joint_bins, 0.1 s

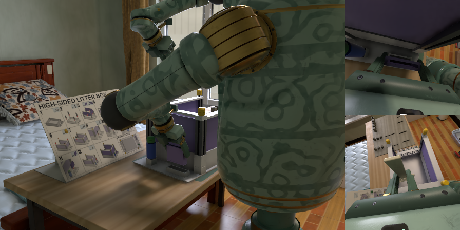R joints 132 14 -135 87 -117 131 -77, 478 -252 1178, -12 -70 -71, -99 17 0, 21. L joints 65 4 -90 80 92 -65 -9, 384 -143 874, -10 -49 -86, -98 19 1, 78. Torso joints 381. Base. Camera -146 788 1265, 49 -84 -23, -86 -51 0

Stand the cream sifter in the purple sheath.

128 128 128 128 128 128 128 0 127 126 128 125 127 129 127 157 128 128 128 128
